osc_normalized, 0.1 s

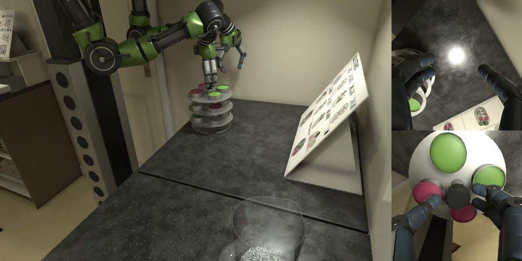R 387 105 1046, 1 0 -100, 58 -82 0, 42, tips 0 -31 146, 12 29 147, -12 29 147. L 411 300 1045, 0 0 -100, 71 70 0, 60, tips 0 39 145, 12 -38 146, -12 -38 147. Base. Camera 771 -762 1353, -41 78 -48, 90 43 -7

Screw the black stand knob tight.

[0.002, -0.001, 0.003, -0.013, 0.006, 0.092, 0.32, 0.000, 0.000, 0.000, 0.000, 0.000, 0.000, 0.000, 0.000, 0.000, 0.000, 0.000, 0.000, 0.000, 0.000, 0.000, 0.03, 0.000, 0.000, 0.000, 0.000, 0.000, 0.000, 0.000, 0.000, 0.000, 0.000, 0.000, 0.000]
